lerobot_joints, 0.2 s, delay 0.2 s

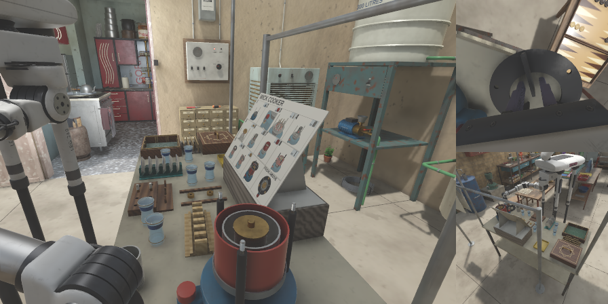R joints 80 82 -99 79 -96 79 -147, 690 -379 19, 0 0 -100, -54 -84 0, 30. Torso joints 687. Base. Camera 854 -536 471, -16 92 -35, 98 18 2
{"j1.pos": 79.9, "j2.pos": 82.2, "j3.pos": -99.4, "j4.pos": 78.7, "j5.pos": -95.9, "j6.pos": 79.3, "j7.pos": -147.1, "grip.pos": 27, "t1.pos": 687.0, "forward.pos": 0.0, "left.pos": 0.0, "turn_left.pos": 0.0}

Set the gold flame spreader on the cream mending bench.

{"j1.pos": 80.5, "j2.pos": 86.3, "j3.pos": -96.5, "j4.pos": 81.7, "j5.pos": -92.8, "j6.pos": 83.0, "j7.pos": -141.7, "grip.pos": 31, "t1.pos": 687.0, "forward.pos": -0.1, "left.pos": 0.1, "turn_left.pos": 0.0}
